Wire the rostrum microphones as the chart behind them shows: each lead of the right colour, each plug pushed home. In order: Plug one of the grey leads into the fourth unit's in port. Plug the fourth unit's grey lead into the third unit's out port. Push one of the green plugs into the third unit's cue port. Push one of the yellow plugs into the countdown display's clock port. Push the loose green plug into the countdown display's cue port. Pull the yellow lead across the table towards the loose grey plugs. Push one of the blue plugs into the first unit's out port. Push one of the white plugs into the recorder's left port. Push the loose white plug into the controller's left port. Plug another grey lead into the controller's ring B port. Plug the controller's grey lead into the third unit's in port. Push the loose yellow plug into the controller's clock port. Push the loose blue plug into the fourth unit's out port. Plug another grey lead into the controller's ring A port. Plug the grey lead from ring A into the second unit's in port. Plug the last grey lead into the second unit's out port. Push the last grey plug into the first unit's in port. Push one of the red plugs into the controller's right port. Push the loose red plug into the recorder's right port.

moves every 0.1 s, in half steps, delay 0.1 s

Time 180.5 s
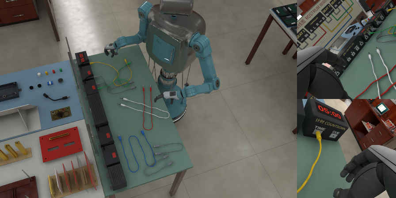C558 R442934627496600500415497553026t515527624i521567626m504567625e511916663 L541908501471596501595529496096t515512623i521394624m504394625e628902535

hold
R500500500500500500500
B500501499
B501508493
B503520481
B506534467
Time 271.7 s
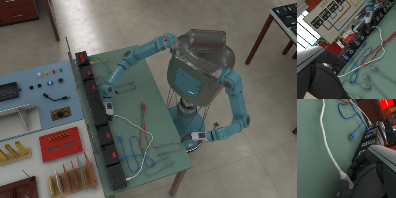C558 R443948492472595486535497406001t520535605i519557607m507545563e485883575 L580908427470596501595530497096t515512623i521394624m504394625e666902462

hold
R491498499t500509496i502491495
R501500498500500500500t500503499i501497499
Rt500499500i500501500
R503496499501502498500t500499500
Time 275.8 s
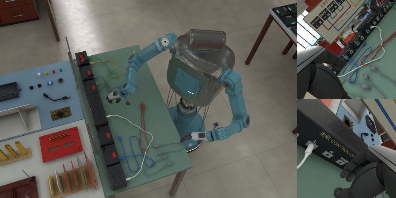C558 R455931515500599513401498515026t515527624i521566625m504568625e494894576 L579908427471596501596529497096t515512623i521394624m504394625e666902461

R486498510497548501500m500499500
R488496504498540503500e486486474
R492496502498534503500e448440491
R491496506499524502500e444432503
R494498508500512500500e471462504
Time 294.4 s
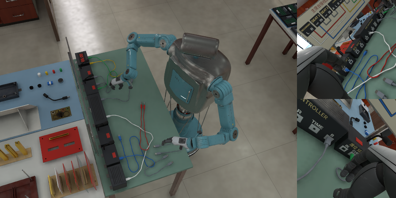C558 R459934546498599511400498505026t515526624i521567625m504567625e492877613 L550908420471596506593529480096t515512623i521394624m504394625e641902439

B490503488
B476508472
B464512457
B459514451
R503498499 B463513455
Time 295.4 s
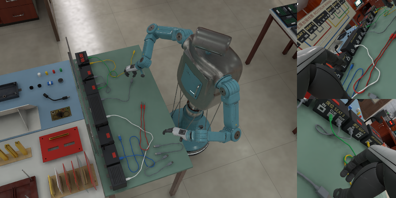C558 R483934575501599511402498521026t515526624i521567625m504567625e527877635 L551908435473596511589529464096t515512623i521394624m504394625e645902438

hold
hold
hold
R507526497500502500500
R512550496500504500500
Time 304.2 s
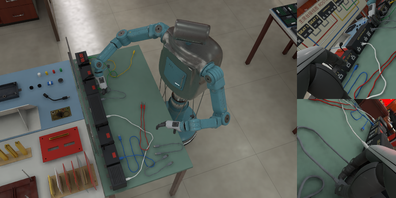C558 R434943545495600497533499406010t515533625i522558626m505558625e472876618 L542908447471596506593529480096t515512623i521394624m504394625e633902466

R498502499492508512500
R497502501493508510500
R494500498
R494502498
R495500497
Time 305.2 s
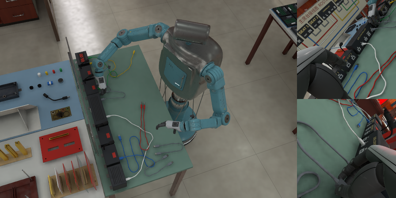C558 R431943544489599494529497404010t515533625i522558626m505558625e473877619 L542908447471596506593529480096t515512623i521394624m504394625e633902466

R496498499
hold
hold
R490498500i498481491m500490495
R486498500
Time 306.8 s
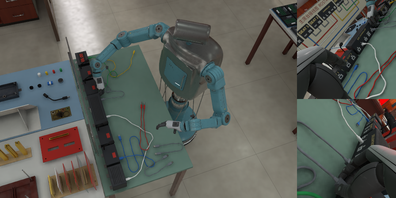C558 R429943543489599494530497405011t516533625i522559626m505559626e472877616 L543908447471596506593530480096t515512623i521394624m504394625e633902466

R502494501500502500500t500499500i500501500m500501500
R507464507499510502500t501499500i500502500m500502500
R510436514499520502500t501498499i500502499m500503499
R503442524499536504500t500494499i500508499m500507499
R493464524500548507500t499495500e507462561
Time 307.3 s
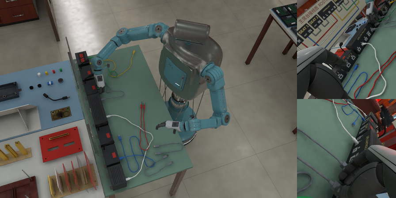C558 R430934546487599495520497402017t516530624i522561625m505562625e473872626 L542908447471596506593530480096t515512623i521394624m504394625e633902466

R490484525500554507500i499505500
R494494527500556507500
R507502532501556506500
R516500530499552504500
R512498518499534504500
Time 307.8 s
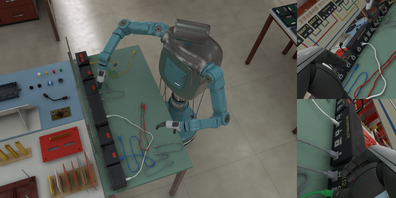C558 R429932554480598504471498404028t516525625i521567625m505568625e476866638 L542908447471596506593529480096t515512623i521394624m504394625e633902466

hold
hold
hold
hold
Rt500496501i500506502m500497498
Rt499485502i498518503m500484486
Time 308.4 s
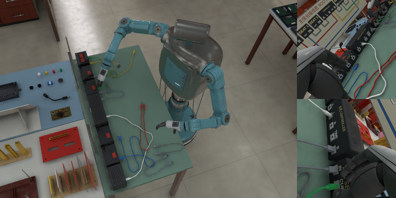C558 R430931555479598506461497408028t516525625i521568625m505568625e477866639 L542908447471596506593529480096t515512623i521394624m504394625e633902466

Rt500475501i496528501m501477469
Rt500471498i495528497m501481458
Rt500476496i496521495m501492466
Rt500485497i498511497m501498483
Rm501499494
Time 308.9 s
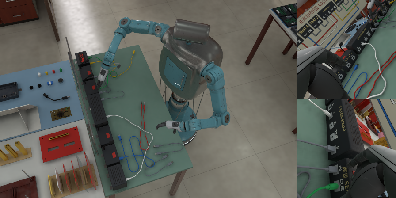C558 R430931555479598506461497408066t515493624i516603624m506544579e477866639 L542908447471596506593529480096t515512623i521394624m504394625e633902466

Rm500500497
R505500503500504500500t500507502i499492502
R524502519502522501500t500512502i500489502
R543502536504544505500i500489501m500500499
R554502544504554508500t500510499i500488495
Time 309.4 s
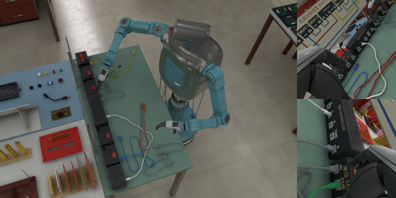C558 R433932558480597509451498413059t515496625i515596626m506544575e479866642 L542908447471596506594529480096t515512623i521394624m504394625e633902466

R557504544504556508500t500508495i500490491
R551510542504556505500t500509491i500488485
R543514539505558503500t501511483i501489486
R536516539507558505500t500510486i501490491
R533520537508556503500t501511490i502490496e504540476
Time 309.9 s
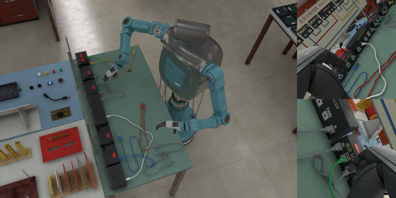C558 R447933570482596523415496448033t516512613i516577609m506543574e482872643 L542908447471596506593529480096t515512623i521394624m504394625e633902466

R528524536509556501500t501511496i501494499e503542471
R524524533509552501500t501510499i500495500e504542469
R516518523507534500500t500502500
Rt500499500i500498500
Rt500499500
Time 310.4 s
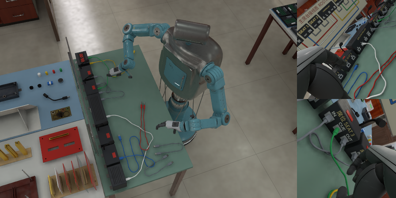C558 R453938578492594533401496486017t517524607i517568608m506543574e483880638 L542908447471596506594529480096t515512623i521394624m504394625e633902466

Rt500499500
Rt500503499i501496499m500500499 B499500499
Rt500502500i500499500m500501500 B494497490
Rt500504499i500497499m500500499 B484492475
Rt500501500i499502500m500500501 B472487459
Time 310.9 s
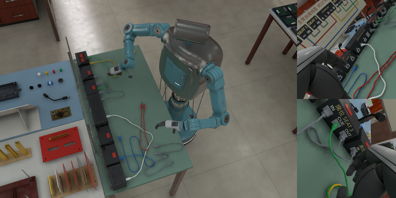C558 R455938585493594534401497490015t517526606i517566607m506544574e488880645 L540908451472596508593529477096t515512623i521394624m504394625e631902468

B463484446
B458482439
B457481437
B459482439
B465484447
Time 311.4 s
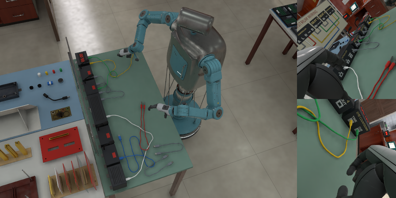C558 R476938636501594534401497512015t517526606i517568607m506543574e522880686 L529908486474596513585529456096t515512623i521394624m504394625e621902481

B474488461
B485493478
hold
hold
hold
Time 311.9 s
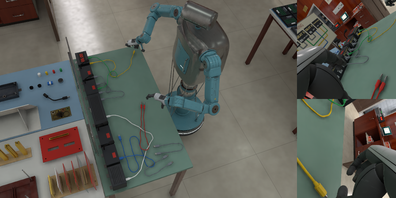C558 R486938652504594534402497520015t517526606i517568607m506543574e535880698 L527908498475596515581529450096t515512623i521394624m504394625e619902486

R500500500
hold
hold
hold
R509524501500502500500t500501500
R518550502500506500500t500502500i500498500m500500499
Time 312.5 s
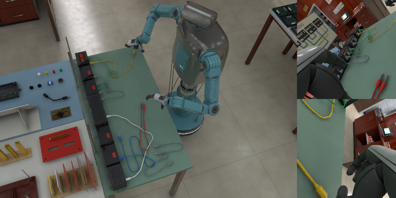C558 R486939651504594534402497520015t517526606i517568607m506543574e535881697 L527908498475596515581529450096t515512623i521394624m504394625e619902485

R518560502500506500500m500501500
R513556502m500500499
R509546501500502500500t501505499i501496499m500500498
R504534501t500499500i500499500m500500501
R500518500t501503499i501497499m500500499
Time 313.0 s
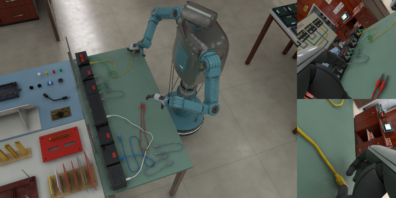C558 R490953652505594534403497524010t517530606i518565607m506543573e538886695 L527908498475596515581529450096t515512623i521394624m504394625e619902486

Rt500499501i500501501m500500502
Rm500500501
Rt501500500i500499500m500500501
Rt501504499i501495499m500500497
Rt501507497i501492497
Rt501508497i501492497m500500497
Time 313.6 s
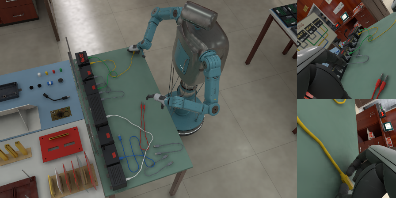C558 R490954652505594534403497524006t518532605i519562607m506543573e538887694 L527908498475596515581529450096t515512623i521394624m504394625e619902486

Rt501506498i501494498m500500497
Rt500503500i500497500m500500497
Rt500500501i500499501m500500497
Ri500499500m500500497
Rt500502500i500497500m500500497
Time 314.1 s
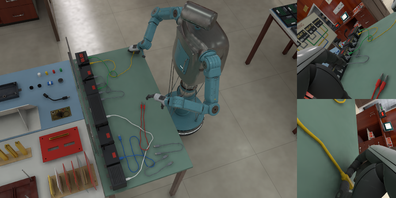C558 R490954652505594534403497524002t518534605i519559607m506543568e538887694 L527908498475596515581529450096t515512623i521394624m504394625e619902485

Rt500504499i500496499m500500497
Rt500503499i500497499
Rt501504498i501496498m500501498
Rt501505498i501495498
Rt500504498i501496498m500501498
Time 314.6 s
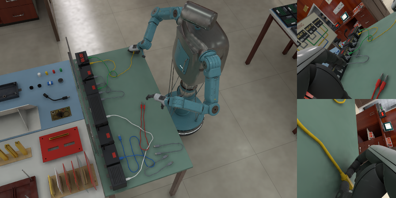C558 R490954652505594534403497524002t518535605i518558607m506544564e538887694 L527908498475596515581529450096t515512623i521394624m504394625e619902486

Rt500503499i501497499m500501499
Rt500504499
R500496500t500506498i500494498
R498474499500494500500t501510495i501491495m500500501
R493448495497484501500i502490494
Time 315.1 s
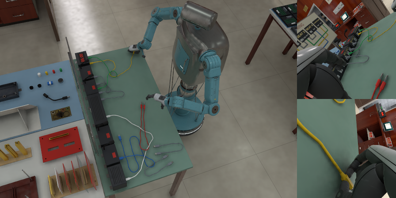C558 R490953652505594534403497523002t518535606i518558607m506545563e538886695 L527908498475596515581529450096t515512623i521394624m504394625e619902486

R486430481496470499500t500505498i501494497m500500499
R481426468497458498500m500500499
R479444457498452496500
R476466450498448496500t501506497i502493496e483472508
R475482444497446498500t501505498i501494497e483480500
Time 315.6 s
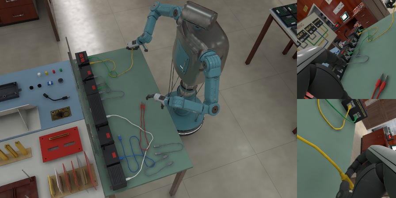C558 R485937644496595532401499490002t517535606i518558607m506545562e535876700 L527908498475596515581529450096t515512623i521394624m504394625e619902485

R475492441495446497500i501494496
R475496441496448495500t501507497i501493496
R475498441498448496500t501509496i502491495
R476498440498446496500t501510495i502490494
R476498440498446496500t501511494i502489493
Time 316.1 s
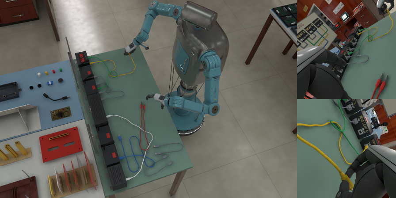C558 R478935629485595525417502444002t518535605i519558607m506545562e530875697 L527908498475596515581529450096t515512623i521394624m504394625e619902485

R476498443499448494500t501513493i502487492
R475498444499448494500
R473496443499446494500t501514493i502486492
R473496440501446496500
R473496440501446496500
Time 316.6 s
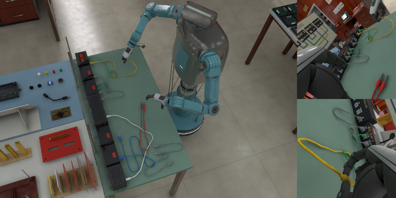C558 R471935613479596516454505411000t516536605i520558607m506545562e522874689 L527908498475596515581529450096t515512623i521394624m504394625e619902485

R475498441501446496500
R475498441502448497500
R477496445501450498500
R485496465501468498500
hold
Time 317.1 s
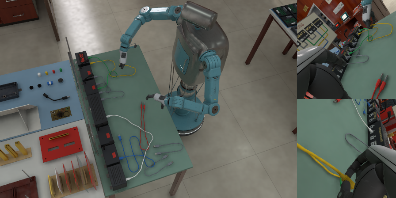C558 R465934597477597507499507400000t516536605i518558608m506545562e512874676 L527908498475596515581529450096t515512623i521394624m504394625e619902485

hold
Rt503509496i502489493
Rt503505499i502493496 B501500501
B506503509
B515508523
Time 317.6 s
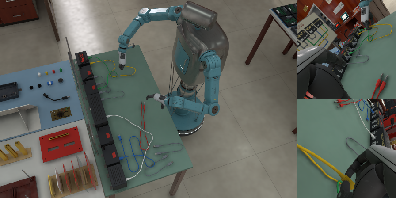C558 R464934596477597507501507400001t517535606i519558608m506545562e511874674 L527908498475596515582529450096t515512623i521394624m504394625e619902485

Ri501493496 B526514540
R497502493 B535519554
B540522562
B541523563
B538522560
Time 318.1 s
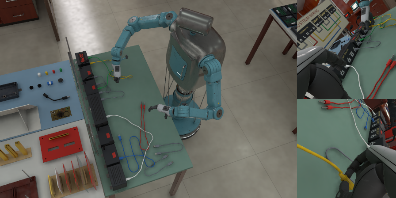C558 R453934554476597502520507402002t518535606i519558608m506545562e482874636 L533908470472596510589529466096t515512623i521394624m504394625e627902473

R502500501 B532518552
Re497492501 B524513538
B513507521
hold
hold
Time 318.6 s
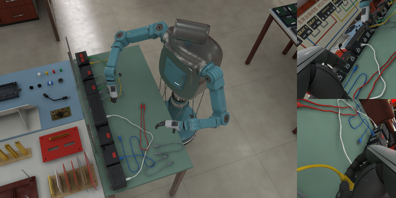C558 R450934520476597499534508406002t518535606i519558608m506545562e469873611 L542908448471596507593530480096t515512623i521394624m504394625e633902467

hold
R499500497498500499500
R499500497
hold
hold
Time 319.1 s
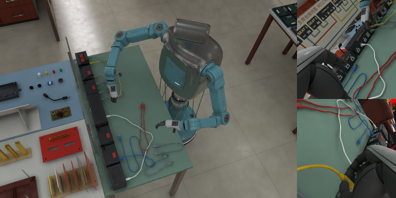C558 R451934521476597498534507406002t518535606i519558608m506545562e470873612 L542908449471596506593529480096t515512623i521394624m504394625e633902467

hold
hold
R488522497501504496500
R474544492504506491500
R464556485504508491500t501507497
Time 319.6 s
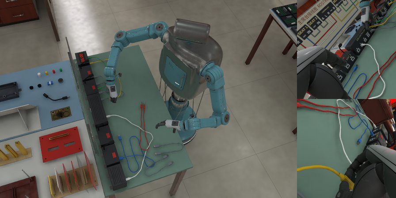C558 R449937521478598499532506406002t518535606i519558608m506545562e470875608 L542908449471596506593529480096t515512623i521394624m504394625e633902467

R460554485503506492500t501509496i501491495
R466542489502504494500t502510495i502490494
R476526493t502512494i503489493
R488512497t502513493i503488492
Rt502514493i501486491
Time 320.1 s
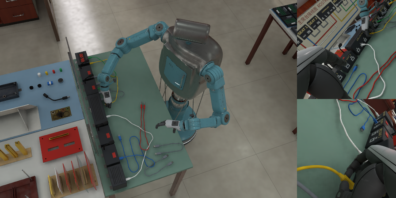C558 R441948518484599502529507405000t518536606i523557607m506545562e472878598 L542908449471596506593529480096t515512623i521394624m504394625e633902467

Rt502512494i497488492
Rt502507497i498491495
Rt503505498i500493496
hold
R497500501502512497500i501494496
